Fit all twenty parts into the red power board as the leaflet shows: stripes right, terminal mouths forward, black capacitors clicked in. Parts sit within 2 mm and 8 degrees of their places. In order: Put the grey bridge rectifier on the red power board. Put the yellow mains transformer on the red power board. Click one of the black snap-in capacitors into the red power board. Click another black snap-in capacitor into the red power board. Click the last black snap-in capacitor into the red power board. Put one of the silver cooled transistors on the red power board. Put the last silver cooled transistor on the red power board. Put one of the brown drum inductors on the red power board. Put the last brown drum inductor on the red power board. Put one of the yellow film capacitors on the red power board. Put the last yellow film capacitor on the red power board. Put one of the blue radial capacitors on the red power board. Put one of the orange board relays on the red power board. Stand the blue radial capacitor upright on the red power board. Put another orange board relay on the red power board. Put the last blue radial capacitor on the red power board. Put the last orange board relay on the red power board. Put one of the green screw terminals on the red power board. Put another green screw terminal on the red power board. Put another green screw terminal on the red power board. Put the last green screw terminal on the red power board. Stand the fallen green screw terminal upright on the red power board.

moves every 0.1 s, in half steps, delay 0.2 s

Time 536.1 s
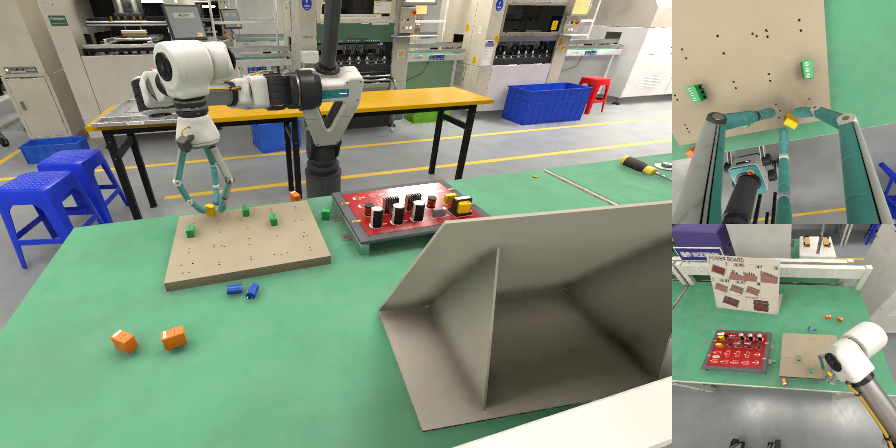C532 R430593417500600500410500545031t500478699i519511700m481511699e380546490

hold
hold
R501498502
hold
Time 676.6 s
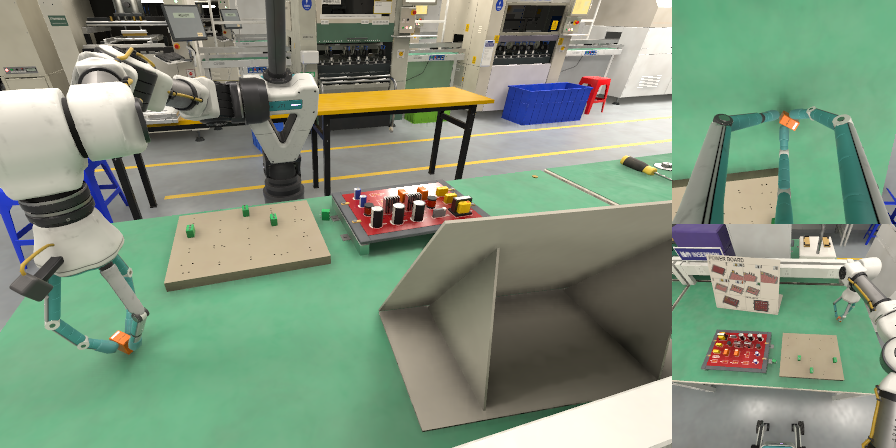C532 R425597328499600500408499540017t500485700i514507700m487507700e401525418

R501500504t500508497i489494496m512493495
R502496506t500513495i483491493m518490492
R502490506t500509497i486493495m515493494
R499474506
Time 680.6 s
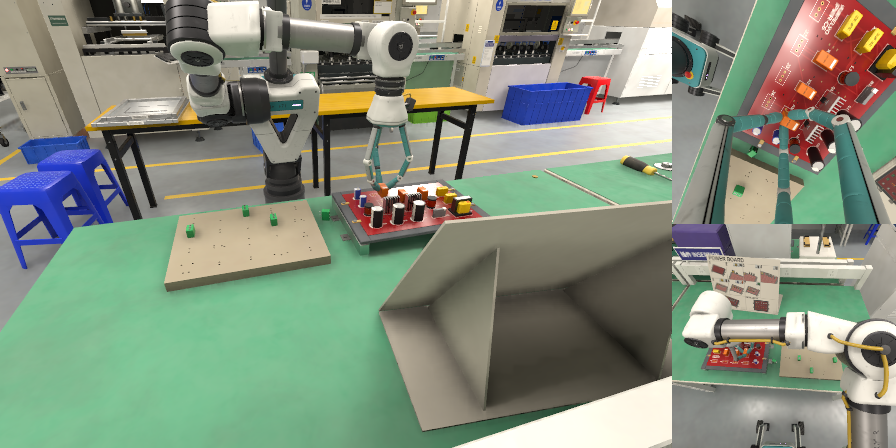C532 R526586428500600500526500403011t500491698i512506699m489506699e435507430

R501500502
hold
hold
hold
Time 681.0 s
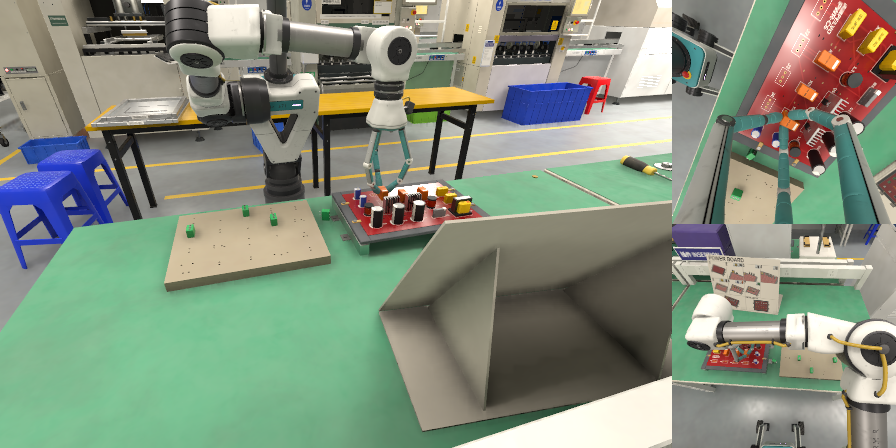C532 R526587428500600500527500404011t500491698i512507699m489506699e434508430

hold
R500500503495498494500
R498504504490496490500
R498506504
R498506504
hold
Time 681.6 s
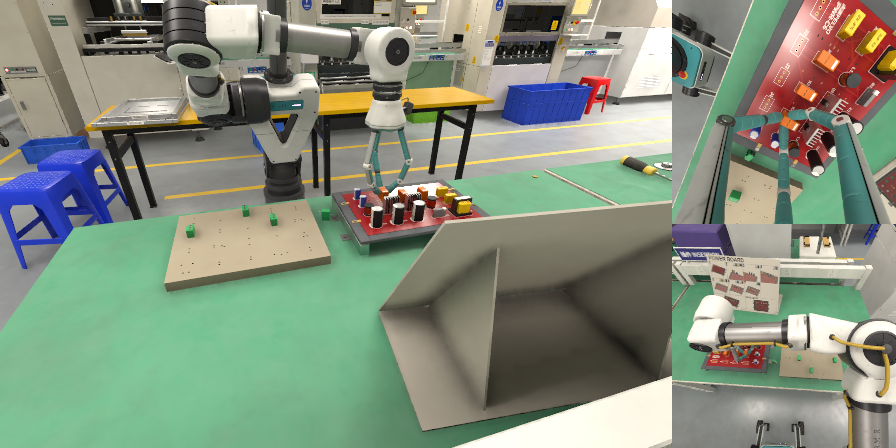C532 R526588428503600498527497404011t500491698i512507699m489506699e433507429

R501506502
R501506502
R501506502
R501506502
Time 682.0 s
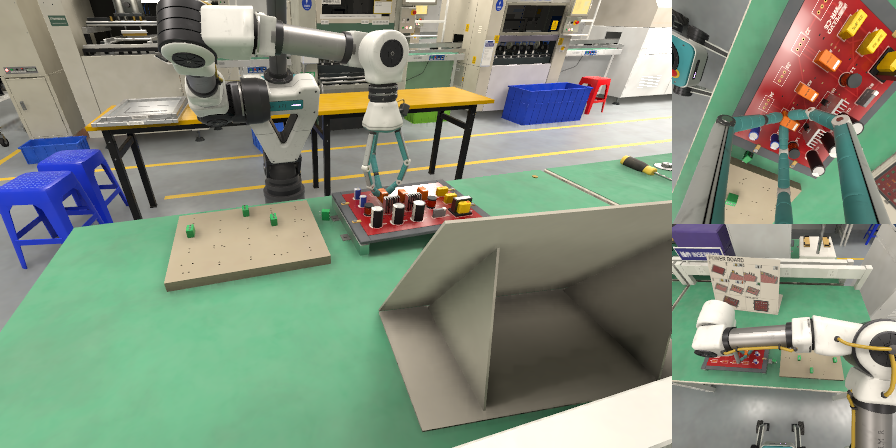C532 R526589428505600496528494404011t500491698i512507699m489506699e431507429

R501508502t500506498m520494492
hold
hold
hold
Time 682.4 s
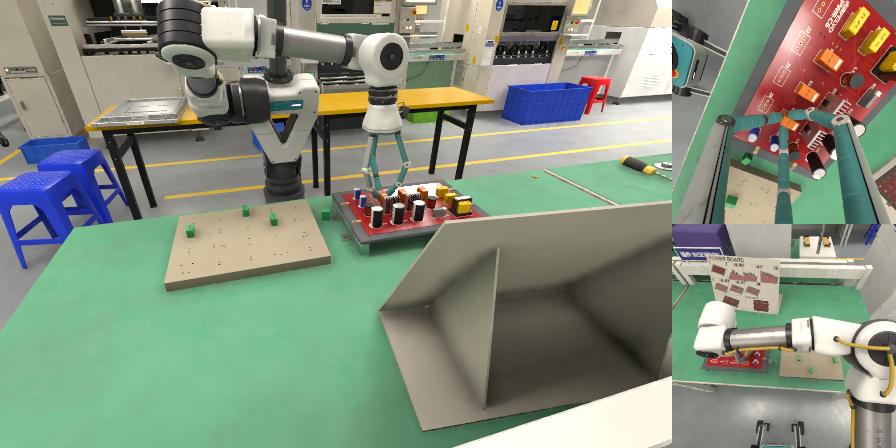C532 R526590428505600496528495404011t500491698i512507699m489506699e431508429

hold
R500496503t500503499i490497497m510497497
Rt500501500i500500501m500500501
R500494503t500499500i501500500m499501500
R501492502t500498500i501501500m499501500
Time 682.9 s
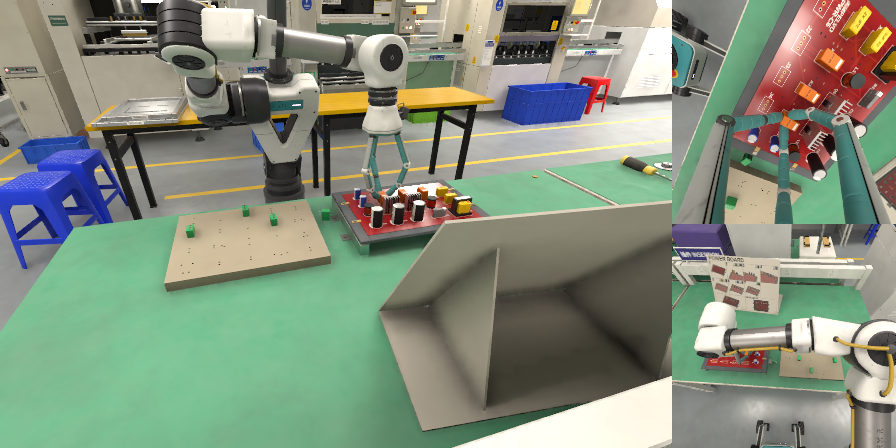C532 R526590428505600496528494404011t500491698i512507699m489506699e431508429

R502480503t500497500i501501499m499501499
R497466502t500497500i502501500m498501500
R468458501t500490501i507504500m493504500e462484503
R432458498t500484501i512507500m488507500e432482498
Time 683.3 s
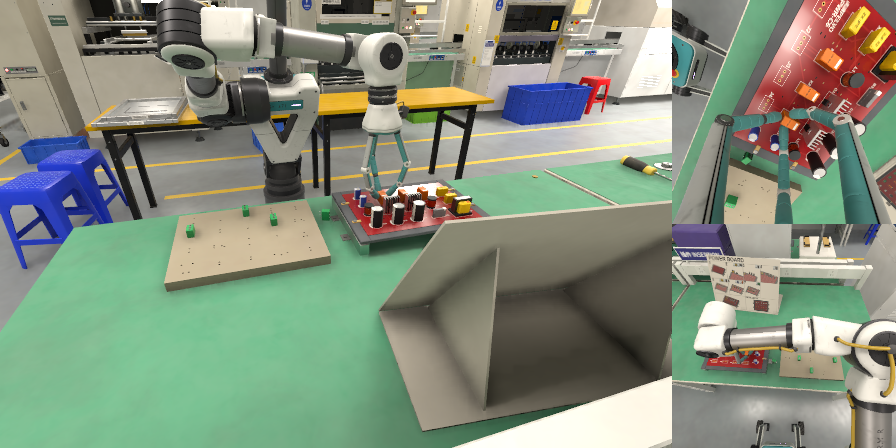C532 R526589428505600496528494404016t500489698i515508699m487507700e431508429

R389468494503500500500t500481501i514509500m486509500e392484495
R362478492i509506500
R346490489504502502500
R340496488t500498500m498501500
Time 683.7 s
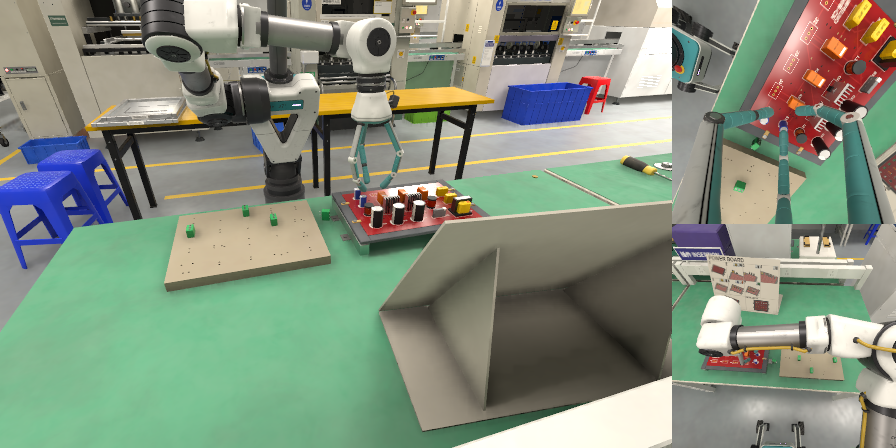C532 R517583427505600496528494404044t500472699i526514699m475514699e422504429

R340496488504502505500e348518509
R340498488504502505500e351524517
R339500489505502506500e355530525
R341502490e355538532
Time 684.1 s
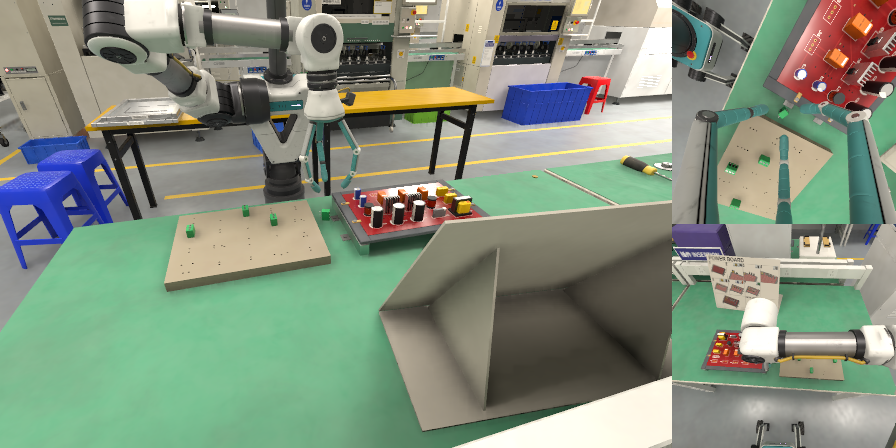C532 R492582425505600497527496404056t500466699i530517699m470517699e397506428

R347504491505500504500e360544538
R358508492e372548542
R376514494502500503500
R399522497502502503500
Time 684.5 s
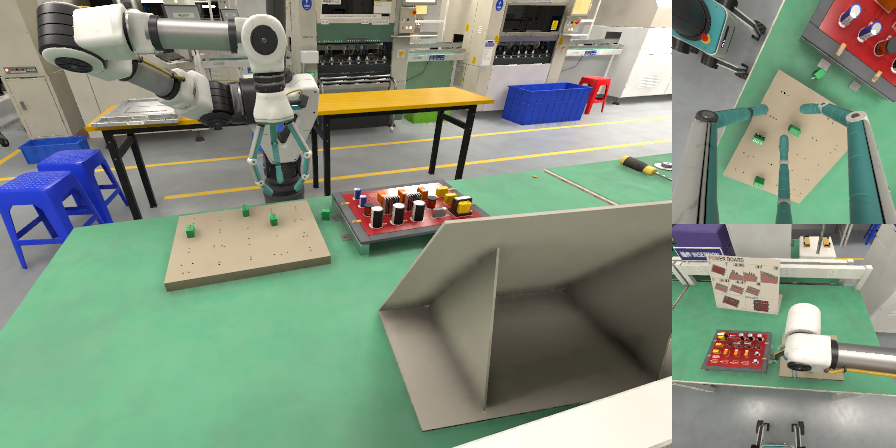C532 R466583422504600499527498404056t500466699i530517699m470517699e373511433

R434530498
R464532502
R487524502500500503500
hold
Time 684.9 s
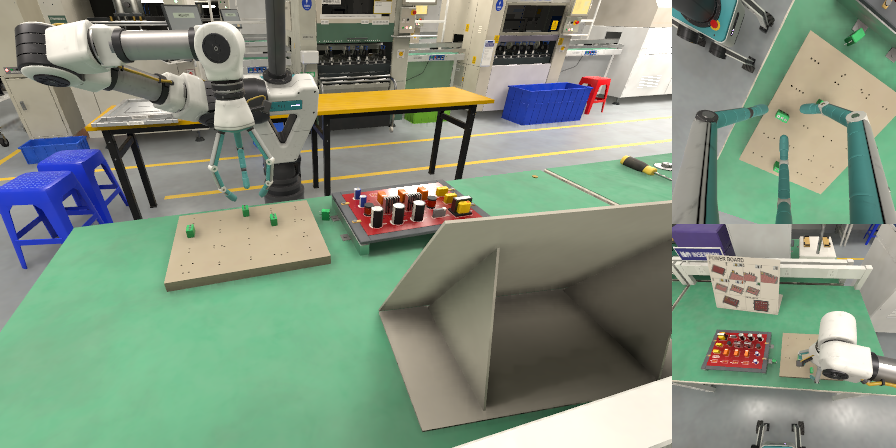C532 R448586421503600501526500403056t500466699i530517699m470517699e357518439

hold
hold
hold
R504510505500500503500t500502500i498499500m502499500
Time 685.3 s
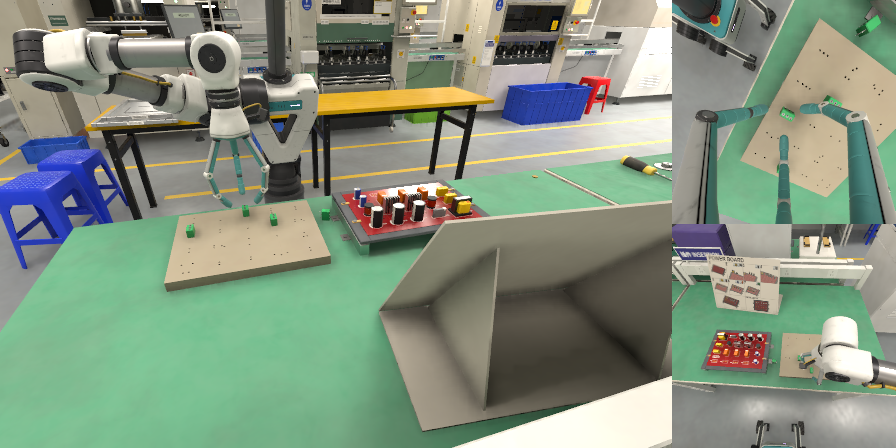C532 R446589421502600501526500403056t500466699i530517699m470517699e355520439

R505520506t500508500i493496500m507496500
R505526506t500512500i490494500m510494500
R504522505t500512500i490494500m510494500
R502514503t500512500i490494500m510494500
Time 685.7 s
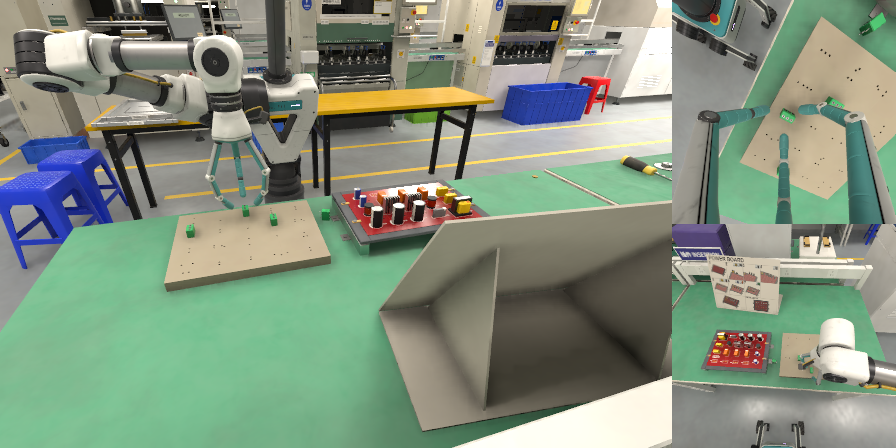C532 R446591421501600501526501403046t500471699i526515699m474515700e356520438

R501508502t500511500i490494500m510494500
R501504502t500501500i498499500m502499500
Rt500506498i493496497m508495497
Rt500503500i497499500m504498500
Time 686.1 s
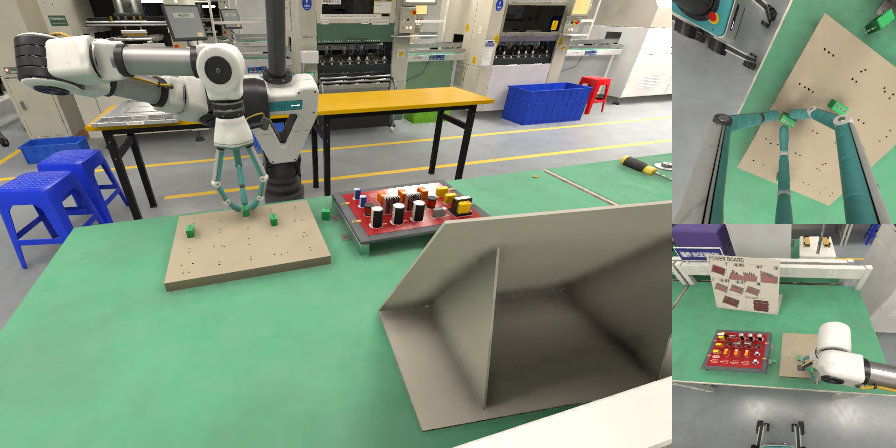C532 R447594421501600501526501403016t500486699i513507699m487507700e356521437

Rt500503499i496498499m504498499
Rt500505498i491495497m510495497
R501492502t500510496i484491494m516491493
R501476502t500511496i484492493m516491493e498490507
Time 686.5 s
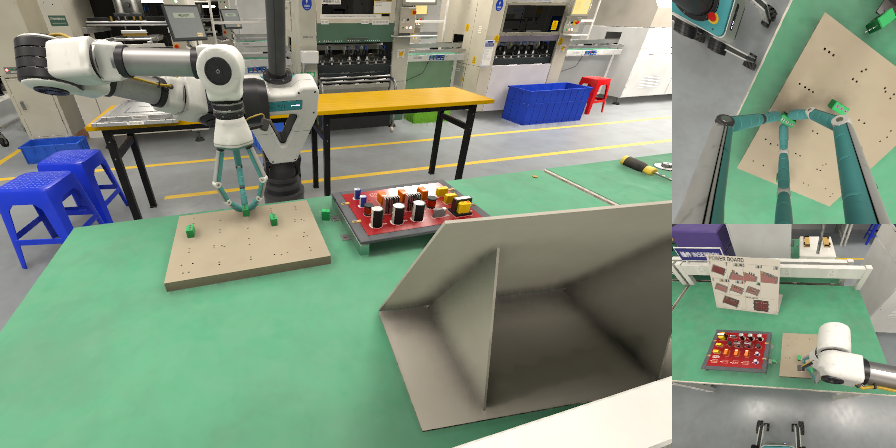C532 R447594421501600501526501403013t500488699i512507699m488506699e356522437

R502454503498498501500
R515430507498494501500t500509497m516493494
R531412512500488500500m516493493
R565418517500476500500
